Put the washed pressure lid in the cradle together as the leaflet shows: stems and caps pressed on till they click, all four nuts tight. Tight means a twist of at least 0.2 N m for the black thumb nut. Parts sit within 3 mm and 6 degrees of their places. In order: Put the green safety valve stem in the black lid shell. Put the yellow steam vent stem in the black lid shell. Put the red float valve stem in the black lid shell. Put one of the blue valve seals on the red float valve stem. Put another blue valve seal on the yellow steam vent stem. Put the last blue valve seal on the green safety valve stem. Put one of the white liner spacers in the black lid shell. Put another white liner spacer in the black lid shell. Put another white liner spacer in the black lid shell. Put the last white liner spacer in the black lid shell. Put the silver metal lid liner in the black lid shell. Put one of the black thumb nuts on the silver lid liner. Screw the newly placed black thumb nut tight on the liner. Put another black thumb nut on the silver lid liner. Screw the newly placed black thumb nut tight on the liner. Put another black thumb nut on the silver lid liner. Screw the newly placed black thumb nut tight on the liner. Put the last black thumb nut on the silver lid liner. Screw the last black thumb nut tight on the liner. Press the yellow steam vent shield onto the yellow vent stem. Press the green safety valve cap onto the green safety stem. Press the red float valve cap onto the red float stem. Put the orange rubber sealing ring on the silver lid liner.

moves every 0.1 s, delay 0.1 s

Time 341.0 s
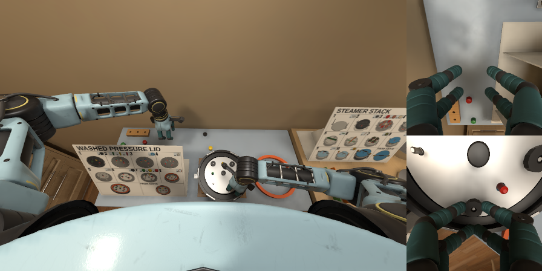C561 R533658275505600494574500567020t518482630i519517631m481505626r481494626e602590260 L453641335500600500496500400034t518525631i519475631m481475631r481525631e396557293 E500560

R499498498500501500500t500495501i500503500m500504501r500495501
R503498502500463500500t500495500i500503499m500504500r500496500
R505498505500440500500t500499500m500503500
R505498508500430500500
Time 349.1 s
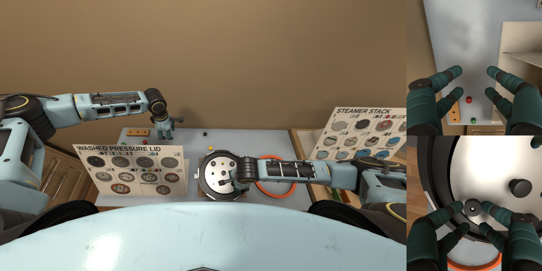C561 R534658279508600502478500598023t519478631i519517631m481514631r481487631e603585266 L453641335500600500496500400034t518525631i519475631m481475631r481525631e396557293 E500560

R500499492500547500500t500526488i500466479m500473481r500527481
R500499492500548499500i500465479m500475483r500525483
R500499492500549499500e500506491
R500499492500549500500t500521490i500465478
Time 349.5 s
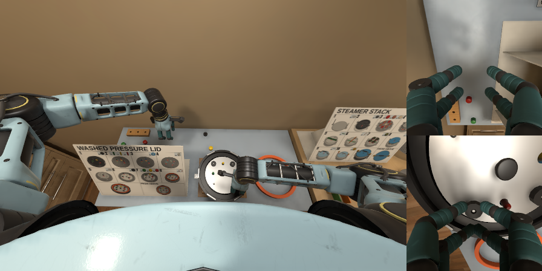C561 R534658277508600497532500595016t519484629i519515630m481505627r481495627e603588262 L453641335500600500496500400034t518525631i519475631m481475631r481525631e397557293 E500560

R499499492500549500500i500466480
R498499492500547500500t500511496i500482492m500487493r500513493
R497500492500543500500t500501500i500501500m500499500r500499500
R498499493500530500500t500498500i500502500m500502500r500498500
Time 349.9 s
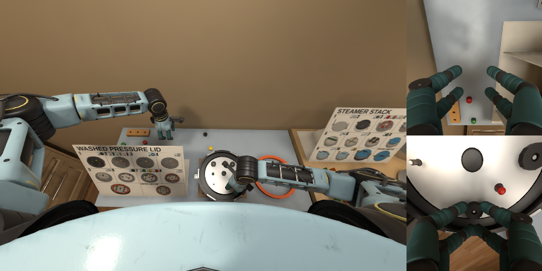C561 R533658275505600493579500562016t519484629i519516630m481505627r481495627e602591258 L453641335500600500496500400034t518525631i519475631m481475631r481525631e396557292 E500560

R501499494500510500500t500496500i500503500m500504500r500496500
R503499495500493500500t500493500i500503499m500511501r500490501
R502499498500484500500t500492501i500503500m500512503r500488503
R502499501500481500500t500497501i500504500m500511503r500489503
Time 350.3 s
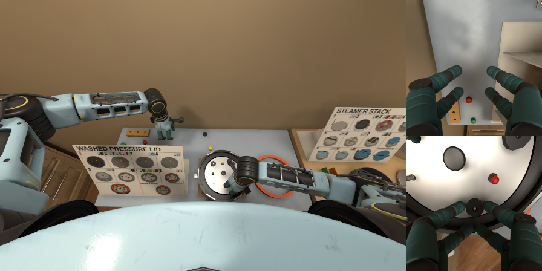C561 R532658274503600493590500543024t519480630i519521631m481509628r481491628e602591256 L453641335500600500496500400034t518525631i519475631m481475631r481525631e396557292 E500560

R501499502500480500500t500500501i500502500m500508502r500492502
R503499503500470500500m500505501r500495501e501494511
R504499504500453500500
R505499507500438500500m500502500
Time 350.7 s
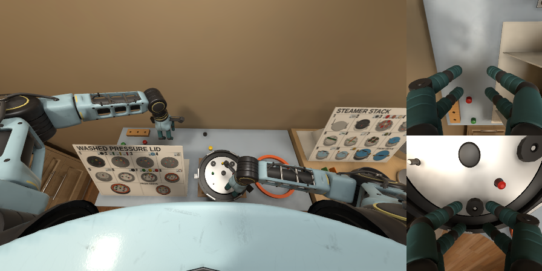C561 R533658275505600494575500567032t519476631i519524631m481521631r481479631e602590258 L453641335500600500496500400034t518525631i519475631m481475631r481525631e396557293 E500560

R504500508500430500500r500499500e500487519
R502501509500430500500t500505500i500496500m500496500r500504500
R500501509500434500500
R500501507500448499500t500505500i500496500r500504500
